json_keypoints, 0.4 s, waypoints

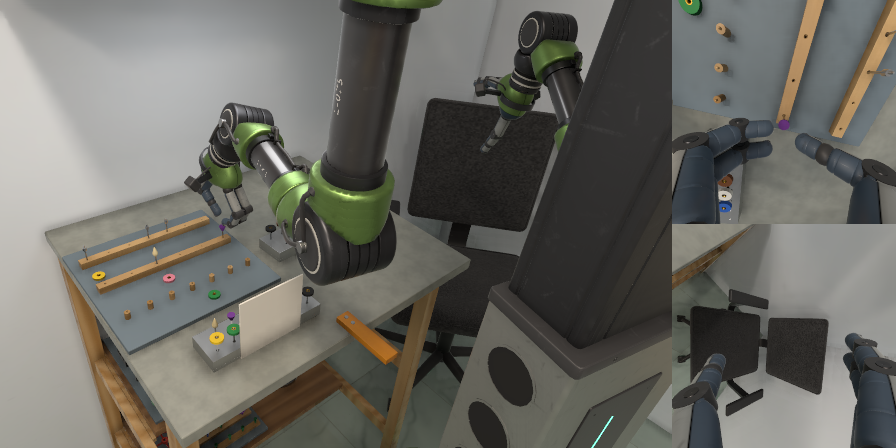R 430 -311 260, 73 -20 -65, 61 -23 76, 126, tips 0 -75 146, 12 74 147, -12 74 147. L 499 259 67, 1 0 -100, 91 42 0, 21, tips 0 19 129, 12 -19 131, -12 -18 131. Base. Camera -324 471 629, 72 -42 -55, -45 -89 9
{"right": {"points": [342.0, -287.2, 338.4, 385.4, -293.7, 204.9, 474.6, -327.5, 315.6], "thumb": [0.0, -74.9, 145.6], "index": [11.5, 73.7, 146.7], "middle": [-11.5, 73.7, 146.7]}, "left": {"points": [498.8, 258.9, 186.9, 517.9, 267.4, 67.0, 481.1, 250.2, 66.8], "thumb": [0.0, 19.4, 129.5], "index": [11.5, -18.5, 130.9], "middle": [-11.5, -18.2, 130.7]}, "base": [0.0, 0.0, 0.000]}

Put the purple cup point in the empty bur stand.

{"right": {"points": [341.5, -287.9, 337.9, 385.4, -294.7, 204.6, 474.5, -327.6, 315.7], "thumb": [0.0, -74.8, 145.6], "index": [11.5, 73.6, 146.8], "middle": [-11.5, 73.6, 146.8]}, "left": {"points": [500.8, 256.7, 162.8, 519.2, 265.6, 42.8, 482.4, 248.4, 42.8], "thumb": [0.0, 19.4, 129.4], "index": [11.5, -18.6, 130.8], "middle": [-11.5, -18.1, 130.6]}, "base": [-0.2, -0.2, 0.000]}
